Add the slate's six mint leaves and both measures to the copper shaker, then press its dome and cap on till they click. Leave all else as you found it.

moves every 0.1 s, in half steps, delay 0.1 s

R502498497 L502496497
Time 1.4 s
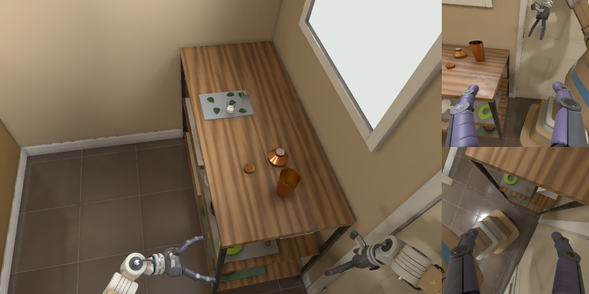C554 R621781335474595516582513556126t500426646i500574647e675728286 L505780335591535524529489405126t500575646i500426647e441741256

B500502500
B502507500
B503515500
L497500501 B505523500
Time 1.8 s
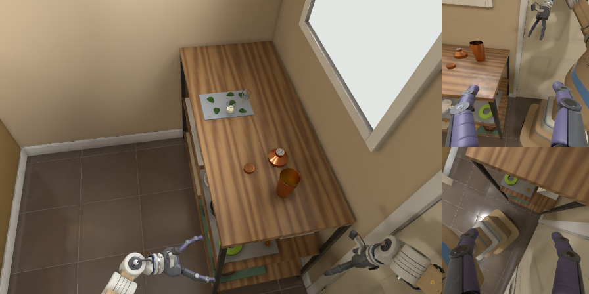C554 R620781336474595516582513556126t500426646i500574647e674728287 L504780335591535524529489405126t500575646i500426647e440741257

B506530500
B508537500
B509544500
B510550500
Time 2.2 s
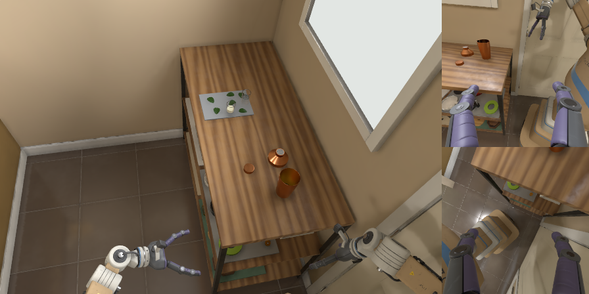C554 R609781340474595516582513556126t500426646i500574647e663728292 L493780340591535524529489405126t500575646i500426647e429741261

B511555501
B513559501
B514565500
B514567500
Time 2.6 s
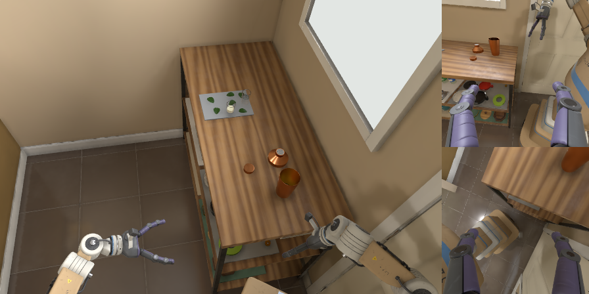C554 R584781351474595516582513556126t500426646i500574647e641728301 L468780350590535524529489405126t500575646i500426647e407741270

B514569501
B515572501
B515572500
B515573500
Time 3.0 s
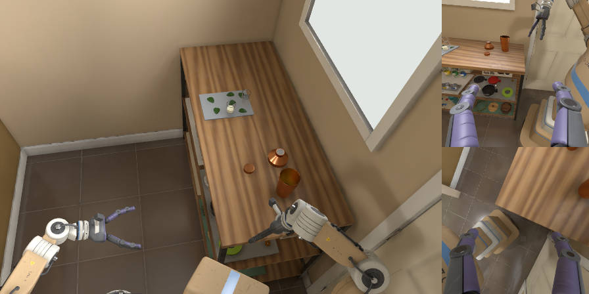C554 R556781362474595516582513556126t500426646i500574647e614728312 L440780361591535524529489405126t500575646i500426647e380741281

B515572500
B515569500
B514567501
B513564501
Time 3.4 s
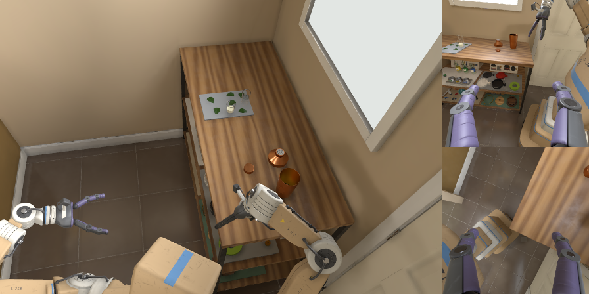C554 R527781374474595516582513556126t500426646i500574647e585728324 L412780373591535524529489405126t500575646i500426647e351741293

B512560500
B512556500
B510549500
B509545500
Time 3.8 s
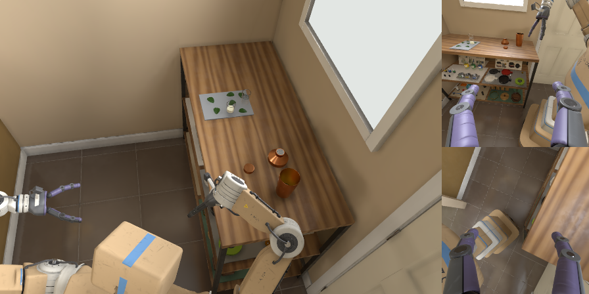C554 R504781384474595516582513556126t500426646i500574647e561728334 L388780382591535524529489405126t500575646i500426647e327741303

R502498497 B508538500
B507531500
B505522500
B503516500
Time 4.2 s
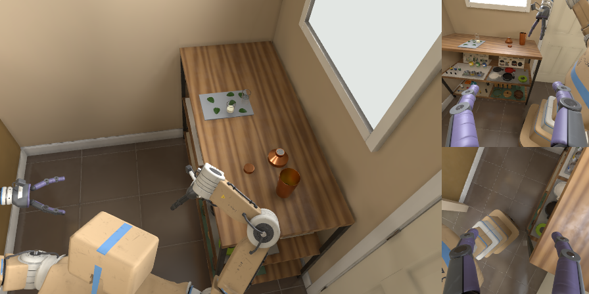C554 R491781389475595516582512556126t500426646i500574647e546728340 L375780388591535524529489405126t500575646i500426647e312741309

hold
hold
hold
hold
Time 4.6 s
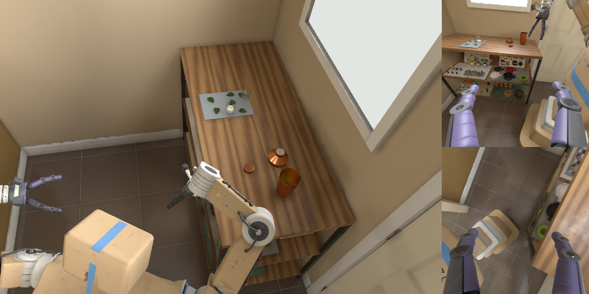C554 R487781390474595516582513556126t500426646i500574647e542728341 L372780389590535524529489405126t500575646i500426647e308741310

hold
hold
hold
hold
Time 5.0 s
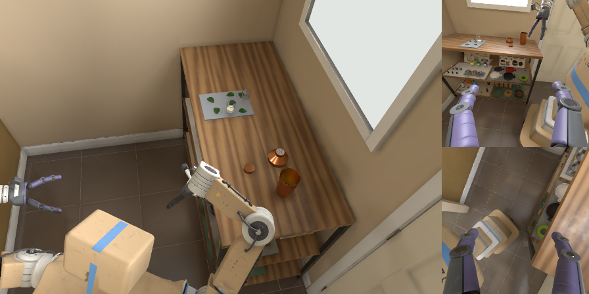C554 R487781390474595516582513556126t500426646i500574647e542728342 L372780389591535524529489405126t500575646i500426647e308741310

R502496497
R501490498e497492501 L501490498e498496503
R499480497e497482501 L499478497e496488502
R501468496e497470501 L501466496e494476501
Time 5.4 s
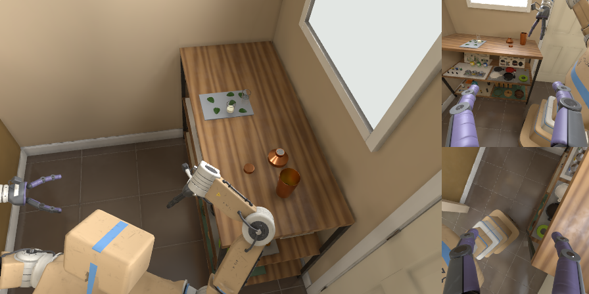C554 R487780390474595516582513556126t500426646i500574647e542727341 L372779389590535524529489405126t500575646i500426647e308741310

R502458497e498460499 L502458497e494466501
R502450497e494454498 L502448497e494460501
R502444497e491450496 L502442497e496462499
R502444497e491452496 L502444497e496462499
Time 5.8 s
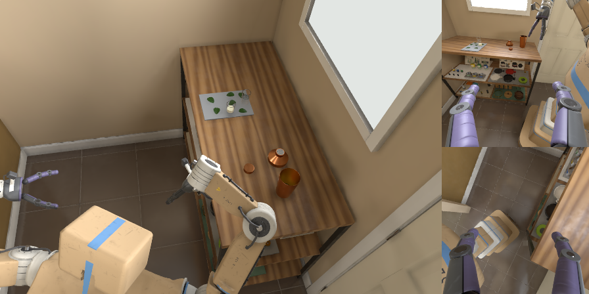C554 R487771390474595516582513556126t500426646i500574647e541719341 L372770389590535524529489405126t500575646i500426647e307734310

R502448497e494454498 L501448498e496460502
R501454498e496456499 L501454498e496460502
R501458498e497458501 L502456497e498460503
R502458497e497460501 L502456497e498460503
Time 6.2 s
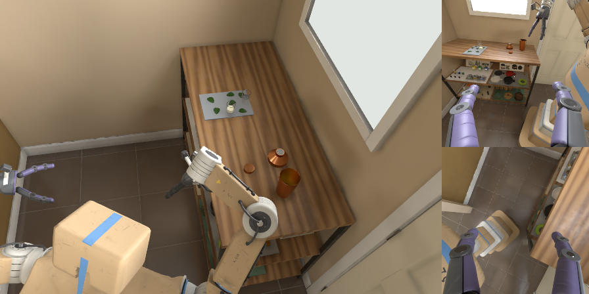C554 R487760390474595516582513556126t500426646i500574647e540709340 L372760389590535524529489405126t500575646i500426647e306726309

R502458497e497460501 L502458497e498462503
R502456497e496458499 L502456497e496464502
R501458498e497460501 L502458497e498462503
R501458498e497460501 L501456498e498460503
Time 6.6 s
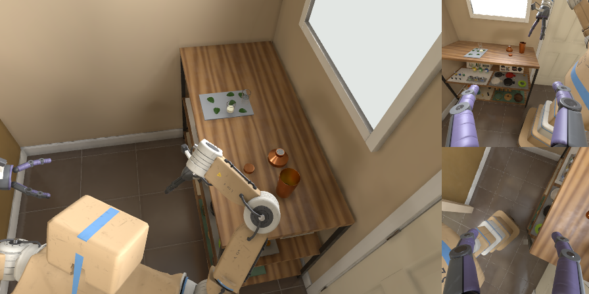C554 R487753390474595516582513556126t500426646i500574647e540700340 L372752389590535524529489405126t500575646i500426647e306718309

R502458497e497458501 L501456498e498462503
R502458497e497458501 L502456497e498462503
R502456497e497458501 L502456497e498462503
R502456497e497460501 L502456497e498462503
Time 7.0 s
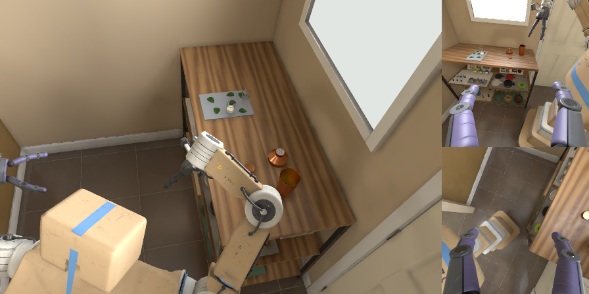C554 R487743390474595516582513556126t500426646i500574647e539692339 L372742389591535524529489405126t500575646i500426647e306709309

R502458497e499460502 L502456497e498462503
R502458497e498458503 L502456497e498460503
R501460498e499458502 L502458497e497458505
R501468498e504464505 L502468497e498460506
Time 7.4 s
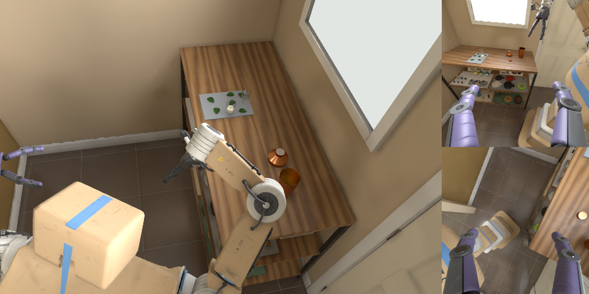C554 R487735390474595516582513556126t500426646i500574647e539683339 L372735389591535524529489405126t500575646i500426647e305701309

R502478497e502476504 L502478497e498472506
L503488499
hold
hold
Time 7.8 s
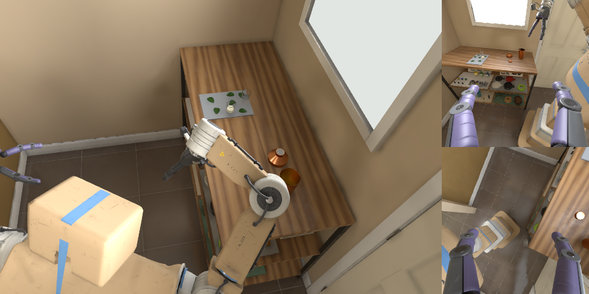C554 R487731390474595516582513556126t500426646i500574647e540678340 L372730389590535524529489405126t500575646i500426647e305695310

hold
R502496497
hold
B500501498
B500504493
B501506488
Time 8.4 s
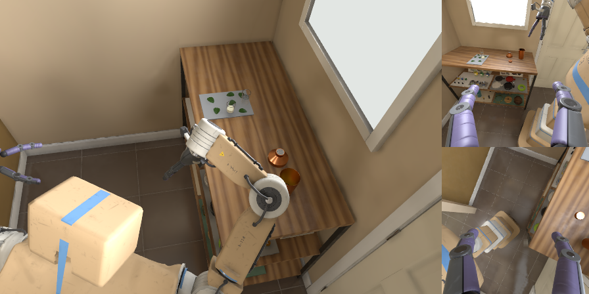C554 R488731390474595516582513556126t500426646i500574647e540678339 L372730389591535524529489405126t500575646i500426647e305695310

B501508483
B501511477
B502513472
B502515468
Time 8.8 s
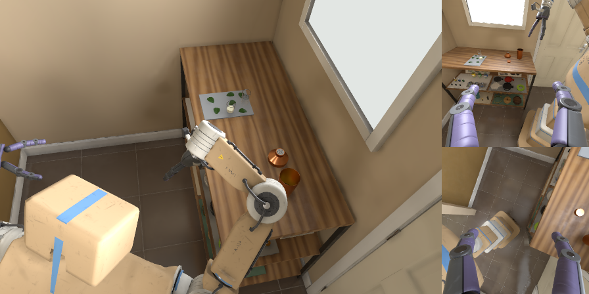C554 R489731389475595517585513552126t500426646i500574647e538678336 L373730394592535519524489404126t500575646i500426647e302695318

B503518462
B503520458
B503523453
B503524450
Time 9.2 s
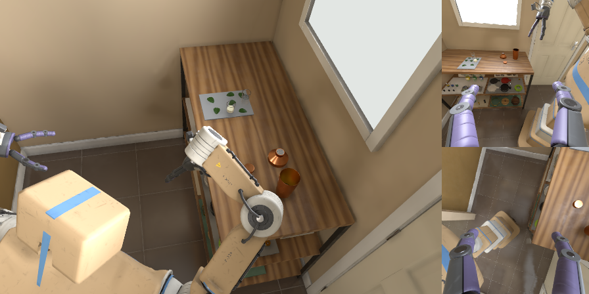C554 R491731385477595520590513542126t500426646i500574647e534678327 L376730403593535509514489402126t500575646i500426647e298695335

B504527444
B505528441
B505530436
B505531434
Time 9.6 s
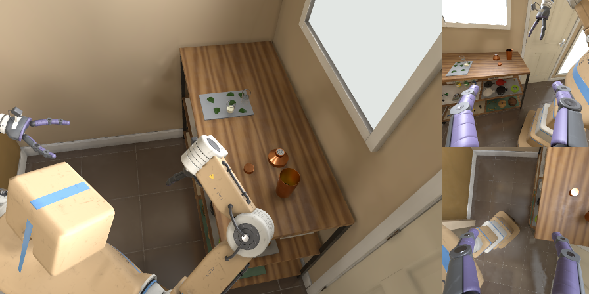C554 R493731381480595523595513530126t500426646i500574647e527678316 L382730413594535496500489401126t500575646i500426647e294695361

B505533430
B506535426
B507536423
L499498497 B507538421
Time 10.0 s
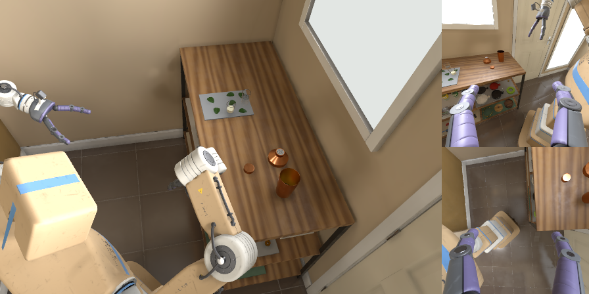C554 R495731372486595527599513507126t500426646i500574647e515678302 L394730429590535475478489403126t500575646i500426647e297695394

B507539417
B507540415
B507540416
B507541413
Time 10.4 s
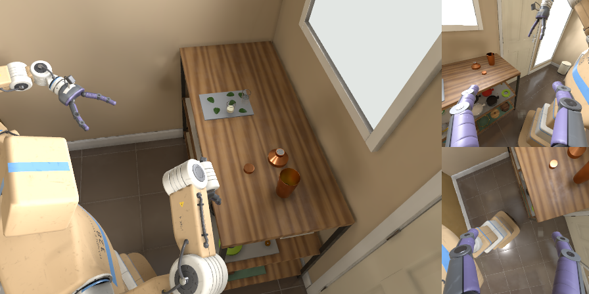C554 R495731365492595529598513487126t500426646i500574647e498678291 L408730442583535457458489410126t500575646i500426647e308695432

B508541413
B508542412
B508542411
B508543409
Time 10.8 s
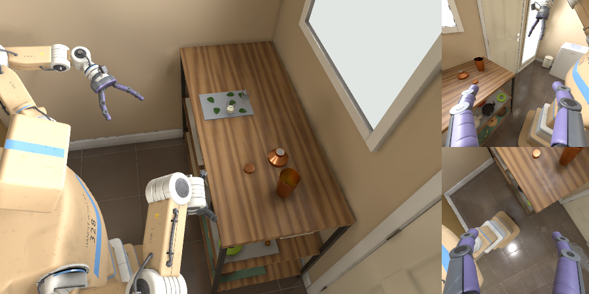C554 R493731355500595530591513460126t500426646i500574647e477678283 L431730452568535436435489425126t500575646i500426647e329695468

B508542410
B508542412
B508542411
B507542411
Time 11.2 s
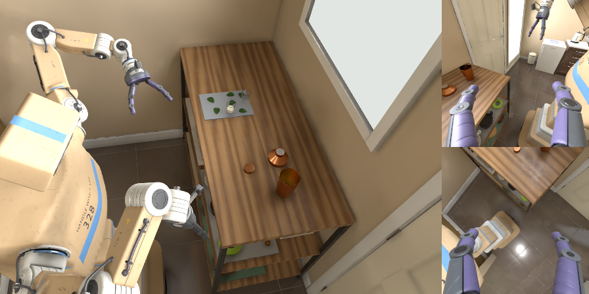C554 R488731346508595529577513437126t500426646i500574647e455678281 L454730457549535420417489445126t500575646i500426647e360695498

B507541413
B508540414
B507539418
B507538420
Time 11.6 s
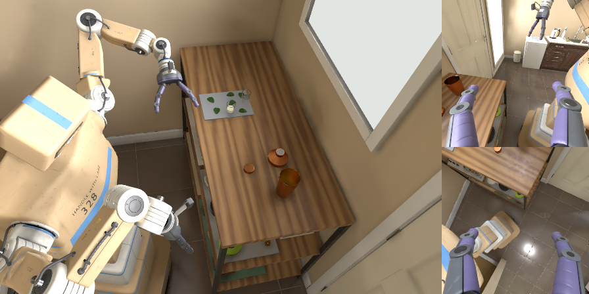C554 R482731339515595526558513420126t500426646i500574647e433678285 L477730455527535410406489468126t500575646i500426647e396695519

B507537423
B506536424
B505534427
B505532431
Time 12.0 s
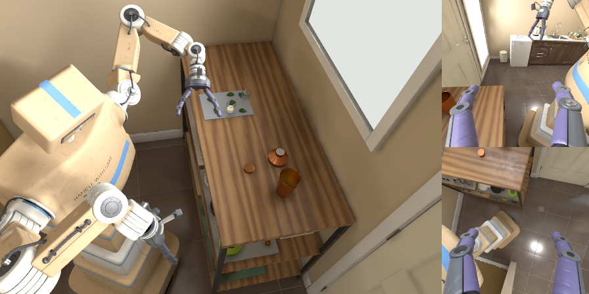C554 R475731334521595522538513409126t500426646i500574647e414678293 L497730448505535407401489490126t500575646i500426647e432695529

B506532433
B505530437
B504527442
B504526445
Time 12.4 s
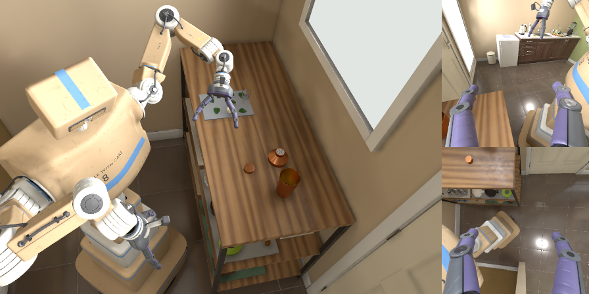C554 R468731332525595518520513403126t500426646i500574647e401678303 L512730439487535407401489510126t500575646i500426647e464695531

B504524451
L496496499 B503522454
B503519460
B503517463
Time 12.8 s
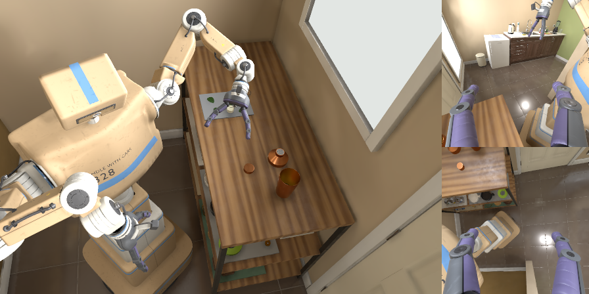C554 R463731331527595514507513401126t500426646i500574647e392678312 L521730431475535410403489523126t500575646i500426647e488695528

B502515469
B501513474
B501510479
B501507484
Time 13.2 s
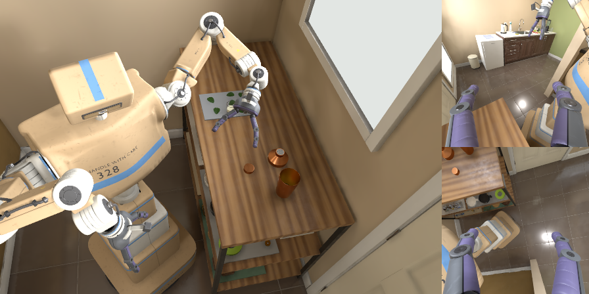C554 R459731330528595511497513401126t500426646i500574647e387678319 L527730424466535413406489533126t500575646i500426647e504695525

B501505490
B500503495
hold
hold
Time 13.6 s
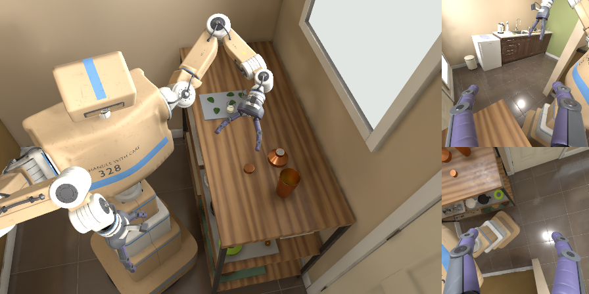C554 R458731330529595510492513401126t500426646i500574647e385678321 L529730421462535414408489537126t500575646i500426647e509695523

hold
hold
L499498504500498500500t500499500i500501500
L515504521503492502500t500488500i500512500
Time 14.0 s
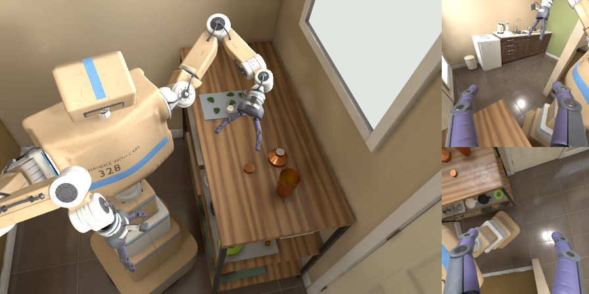C554 R458731330529595510492513401126t500426646i500574647e385678321 L529730421462535414408489537126t500575646i500426647e509695523

L532510542507484504500i500512500
L546516561509476508500t500490500i500511500
L554522575512470510500t500497500i500502500
L556524582514466511500t500493502i500515502
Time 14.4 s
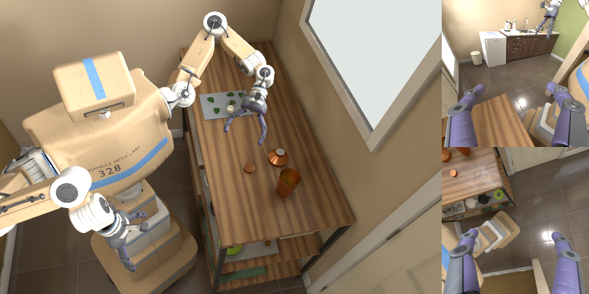C554 R458731330528595510492513401126t500426646i500574647e385678321 L534732427468537413405486529109t500563646i500437647e504694525

L556526582515464510500t500501500i500503500
L554528583515464510500t500500499
L549528582514466511500t500501499i500500499
L547528585514466511500t500489501i500516500
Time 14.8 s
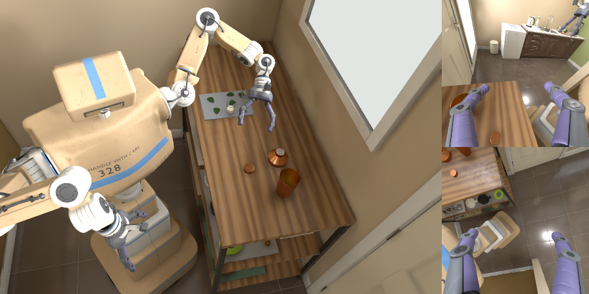C554 R458731330529595510492513401126t500426646i500574647e385678321 L549739447489544411403475499099t500560647i500444648e496692527

L543528588515466510500t500499500i500499500
L539530587515466510500t500501499i500494499
L537532586515466510500
L535534589514464511500
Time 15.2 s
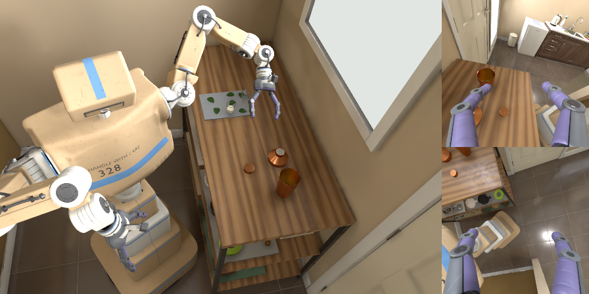C554 R458731330529595510492513401126t500426646i500574647e385678321 L559746465507552415409469473094t500557647i500447648e492690527

L530534589514464511500
L525536593515464510500
L520538594515466510500
L515538591515466510500
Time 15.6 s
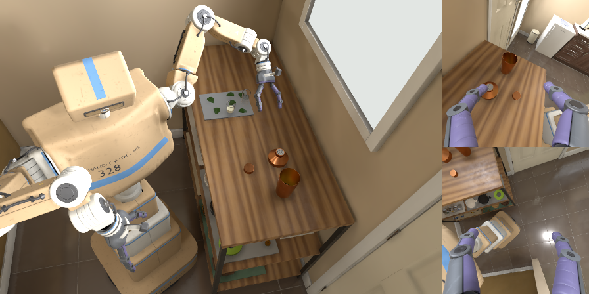C554 R458731330529595510492513401126t500426646i500574647e385678321 L567754485523562425422465448099t500558646i500442646e491689527

L510538590515466510500
L504540593514464511500
L498542592514464511500e506494494
L489544591515466510500e512486489
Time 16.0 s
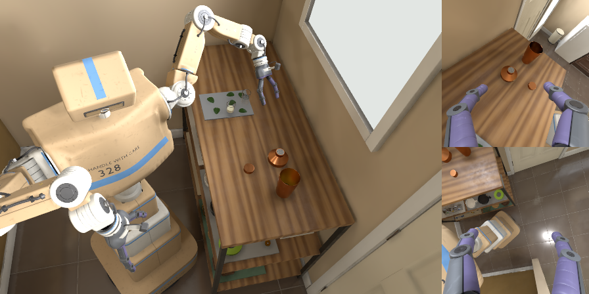C554 R458731330529595510492513401126t500426646i500574647e385678321 L570763505535571438441466427099t500558646i500442646e490690528

L480544590515466510500e512486489
L472544587514464511500e511488490
L464544584514464511500e514492490
L457544581515466510500
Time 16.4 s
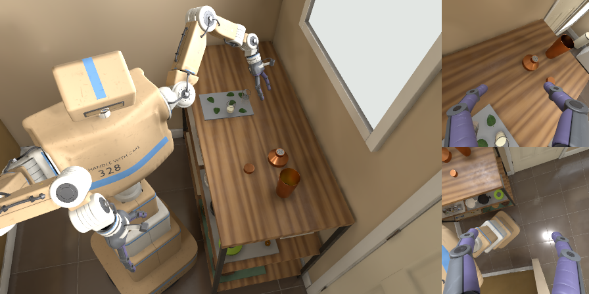C554 R458731330529595510492513401126t500426646i500574647e385678321 L566774524542579456464470412099t500558646i500442646e492687526

L448544576515466510500e502496497
L439544572514464511500e502494497
L433542566514466511500
L426540559514466511500
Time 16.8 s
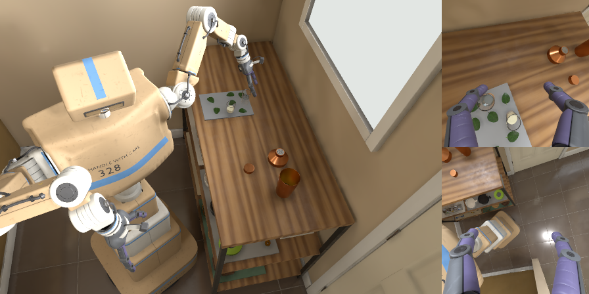C554 R458731330529595510492513401126t500426646i500574647e385678321 L556784541544586475490477403100t500558646i500442646e493686525

L423538552514466511500
L423532541512470510500
L433524530509478508500e502496497
L457512518507488504500e510496495
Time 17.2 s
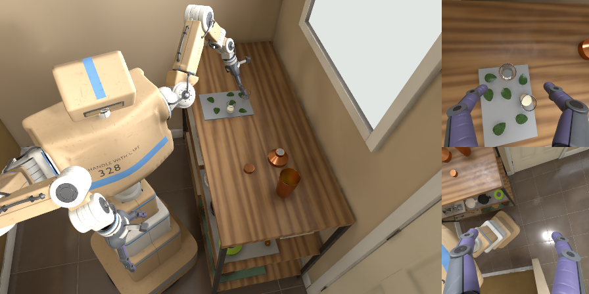C554 R458731330529595510492513401126t500426646i500574647e385678321 L541793553541591493515486402100t500558646i500442646e490686525

L484504506
hold
hold
hold
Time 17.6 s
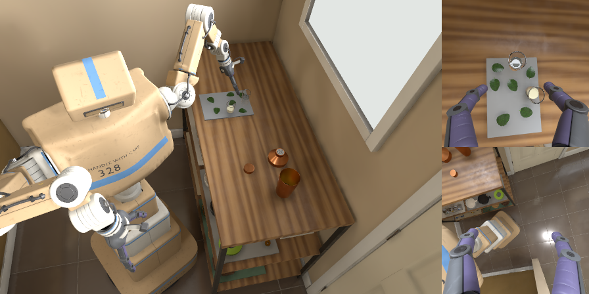C554 R458731330529595510492513401126t500426646i500574647e385678321 L536795555539592498520489403100t500558646i500442646e491685525

hold
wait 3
L496494499
hold
hold
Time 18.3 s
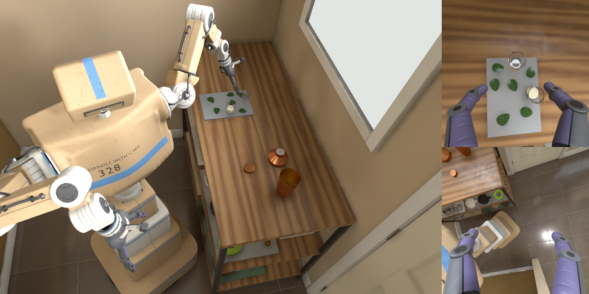C554 R458731330529595510492513401126t500426646i500574647e385678321 L536794555539592498520490403100t500558646i500442646e491685525

hold
L494514501501492503500t500485500i500512500
L491530499502484504500
L492538497503476507500t500489500i500512500
L493536496503468507500i500512500
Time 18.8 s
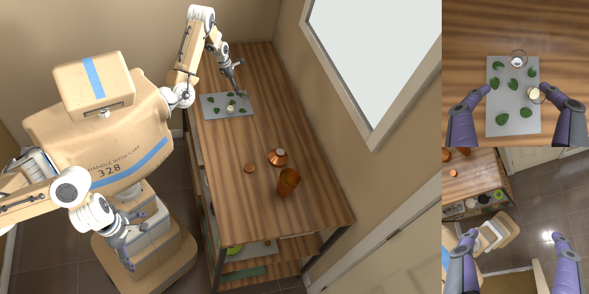C554 R458731330529595510492513401126t500426646i500574647e385678321 L535798555538593501525490404080t500547646i500451646e492686525

L493536496505464508500t500499500i500512500
L493536496505464510500t500497500i500511500
L494536498505464510500t500493500i500505500
L497536498503466509500t500499500
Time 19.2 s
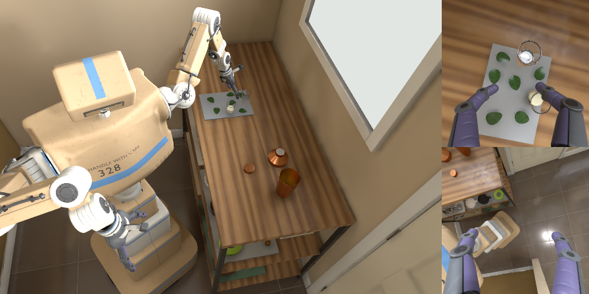C554 R458731330529595510492513401126t500426646i500574647e385678321 L534806555530595512549495413063t500543646i500464646e498689525

L497536501503472507500t500493499i500511498
L497534501502480504500t500495500i500502500
L497522501502490504500
L497506501502496501500t500497500i500496501
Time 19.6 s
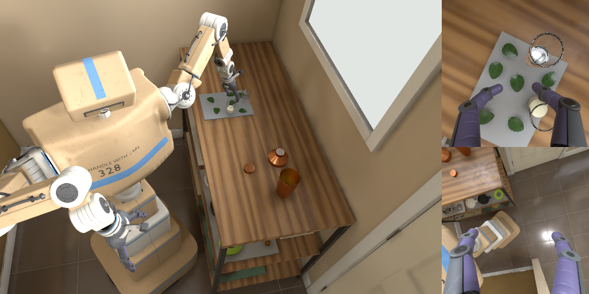C554 R458731330529595510492513401126t500426646i500574647e385678321 L534814555522596519565499424048t500536646i500471646e504695526

hold
Lt500499500
hold
hold
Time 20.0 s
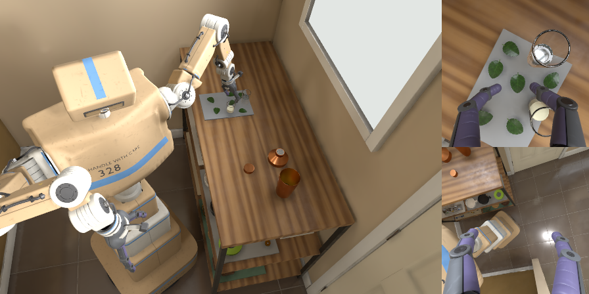C554 R458731330529595510492513401126t500426646i500574647e385678321 L533816555521596520567500426049t500533646i500468647e505695526

L501512503496504502500
L504528505494506506500
L504532505494506506500
L502526504
L502514501499502502500
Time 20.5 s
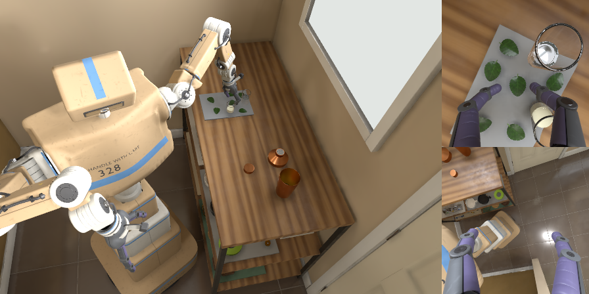C554 R458731330529595510492513401126t500426646i500574647e385678321 L534820555519597516565500424049t500533646i500467647e507700527

hold
hold
hold
L497498501t500495500i500505500
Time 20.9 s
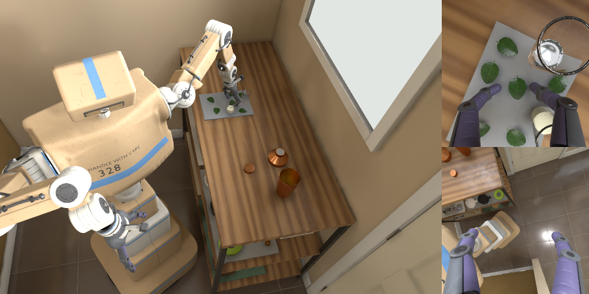C554 R458731330529595510492513401126t500426646i500574647e385678321 L535823555518597515564500423050t500533646i500467647e508702527

hold
Lt500495500i500505500
Lt500495500i500505500
Lt500495500i500505500
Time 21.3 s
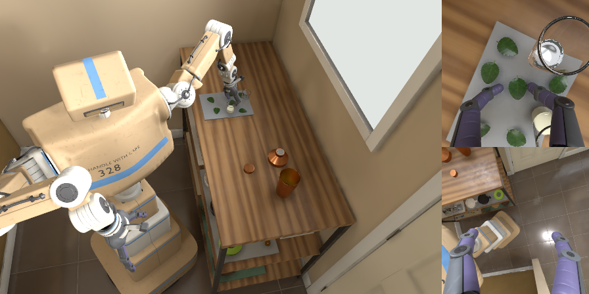C554 R458731330529595510492513401126t500426646i500574647e385678321 L535823556518597515564500423041t500529646i500471647e508702527

Lt500495500i500505500
Lt500495500i500505500
Lt500495500i500505500
Lt500495500i500505500
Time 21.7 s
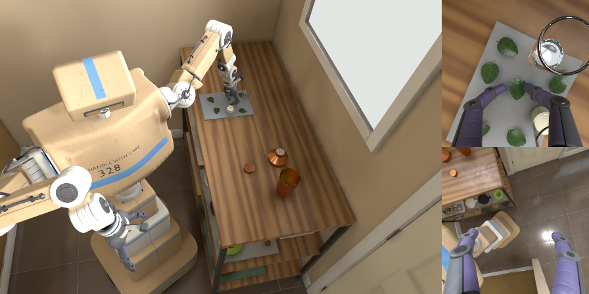C554 R458731330529595510492513401126t500426646i500574647e385678321 L535823556518597515564500423027t500522646i500477647e508702527

Lt500495500i500505500
Lt500495500i500505500
Lt500495500i500505500
Lt500495500i500505500
